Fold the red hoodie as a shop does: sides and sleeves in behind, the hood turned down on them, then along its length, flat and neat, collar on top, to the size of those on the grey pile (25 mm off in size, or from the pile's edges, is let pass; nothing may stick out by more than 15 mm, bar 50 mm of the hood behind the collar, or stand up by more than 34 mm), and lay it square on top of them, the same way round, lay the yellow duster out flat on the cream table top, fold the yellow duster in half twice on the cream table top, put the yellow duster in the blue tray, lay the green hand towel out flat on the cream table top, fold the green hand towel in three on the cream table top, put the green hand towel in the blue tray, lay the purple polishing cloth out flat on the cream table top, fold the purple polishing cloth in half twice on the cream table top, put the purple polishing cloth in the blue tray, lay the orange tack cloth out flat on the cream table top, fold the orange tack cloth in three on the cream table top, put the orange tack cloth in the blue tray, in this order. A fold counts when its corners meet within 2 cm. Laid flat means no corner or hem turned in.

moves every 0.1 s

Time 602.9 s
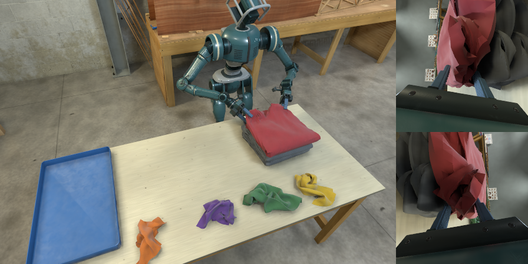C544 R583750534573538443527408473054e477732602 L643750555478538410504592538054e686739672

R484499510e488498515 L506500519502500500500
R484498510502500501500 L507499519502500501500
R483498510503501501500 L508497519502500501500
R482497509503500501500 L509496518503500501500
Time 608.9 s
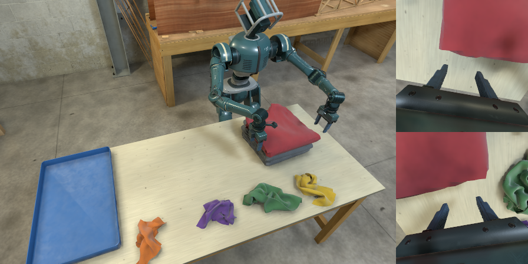C544 R582746474507600502533500405065e529705529 L684746509494600497467501595065e692706585

hold
hold
hold
R504513501500500502500 L497512501501500498500
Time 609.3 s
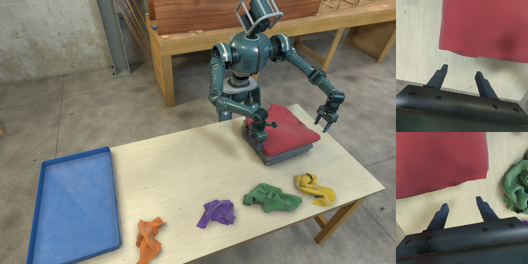C544 R582746474507600502533500405065e529705529 L684746509494600497467501594065e692706585

R507526501499500504500 L495524501502500496500
R508532501499500505500 L495530500502500496500
R508529502499500504500 L495527499502500496500
R508517503 L494517499
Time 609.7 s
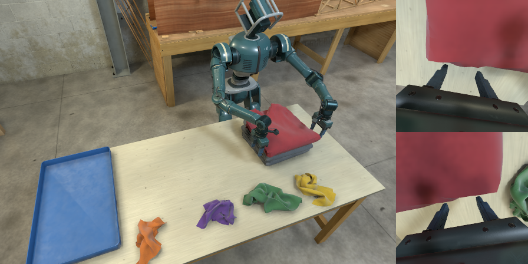C544 R585758475500600501533501405065e534709530 L681758509500600501467499595065e689710584

R507505503 L493505498
R507500502 L492500497
R508500502 L491500497
R509500502 L492500498
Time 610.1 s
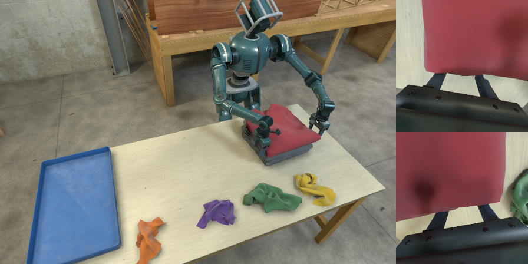C544 R589760477500600501533501405065e536710530 L678759508500600501467499595065e687710583

R509499503 L491500498
R508499503 L491500497
R508500503 L492499496
R508500503 L493500497
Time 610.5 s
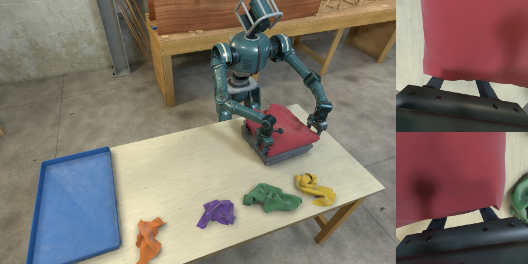C544 R592760478500600501533501405065e539710530 L674759507500600501467499595065e685710581

R509500503 L492500497
R508500503 L491500497
R507500502 L491500497
R505500502
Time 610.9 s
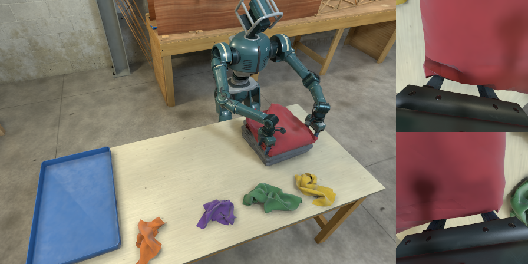C544 R595759479500600501533501405065e541709530 L670759506500600501467499595065e683710580

L498500499
hold
hold
hold
R494500497 L506500502e502504503
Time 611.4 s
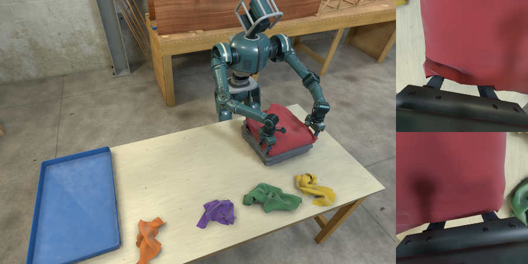C544 R596759479500600501533501405065e541709530 L670759505500600501467499595065e682710579

R488499495 L513499504
R485497494 L516499504
R485497494 L515498504499500500500
R486498493 L515499505
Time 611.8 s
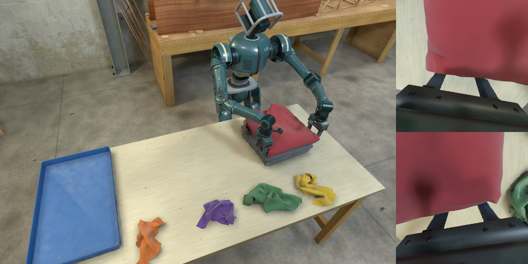C544 R590759477500600501533501406065e537709530 L676758507500600500467500595065e686710582

R487497495499500501500e493501501 L514499506
R485490504 L509491511
R483484514500500500500 L505482518
R483480517 L502479521
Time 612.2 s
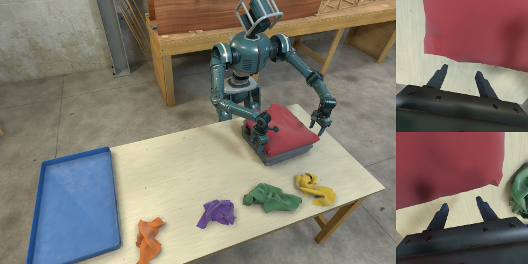C544 R583754478500600500533500406065e530710530 L680754512500600500468500595065e691710586

R484480516 L502480519
R491488510 L502489511
R497496503 L501497503
hold
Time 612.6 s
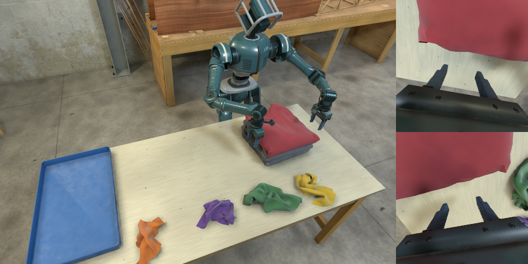C544 R579749483500600500533500406065e523710531 L681749518500600500467500595065e695710590

hold
R496507515500500500525 L498505501500500500520
R493513530e474509509 L497512502
R491516536 L497515502
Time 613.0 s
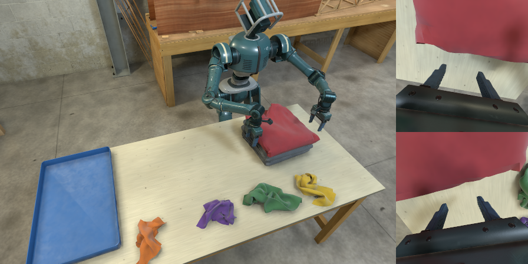C544 R577752489500600500533500405073e518712533 L680752518500600500467500595077e695711591

R491515536 L497515502
R492515535501500500500 L496515502
R493514532 L496514501
R499509521 L494508499
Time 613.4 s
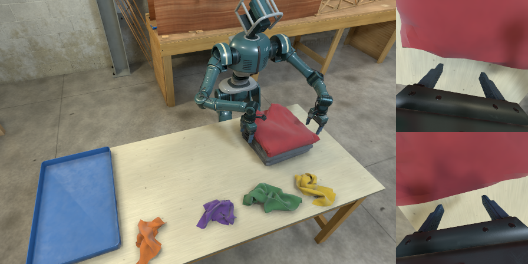C544 R574757503500600500533500406090e508716538 L679757519500600500467500595085e694714592

R506503508 L492503497
R509501503 L490500496
R509500503 L490500497
R509500503 L490500497
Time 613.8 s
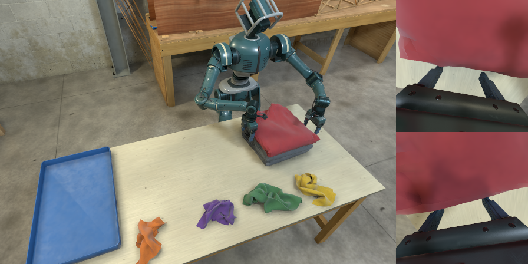C544 R577759507500600500533500405090e510717538 L675759517500600500467500595085e693714590

R509500503 L491500497
R509500503 L491499497
R508500503 L491499498
R508500503 L491500498
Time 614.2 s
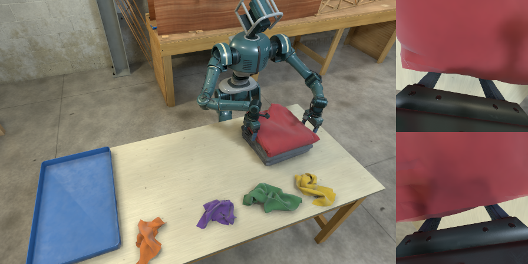C544 R580759509500600500533500405090e513718537 L671758516500600500467500595085e691714588

R509500503 L491500497e492503495
R509500503 L491500497
R509500503 L490501497
R509500503 L491501497
